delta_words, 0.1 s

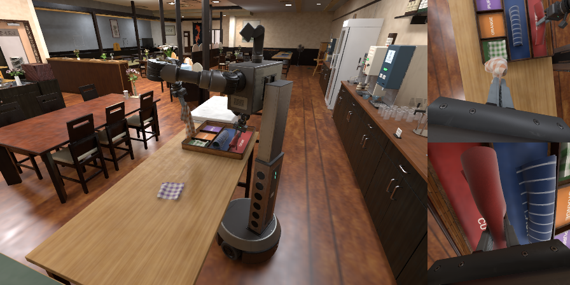R 194 757 1601, -24 96 10, -91 -26 33, 22. L -214 435 1458, 20 95 23, 76 0 -65, 2. Base. Camera 841, 0 45 89, 100 0 0

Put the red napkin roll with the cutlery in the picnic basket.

R right 1 down 12 near 1 tipaway 1 tipleft 2 close 5 L right 0 close 2 B500500500
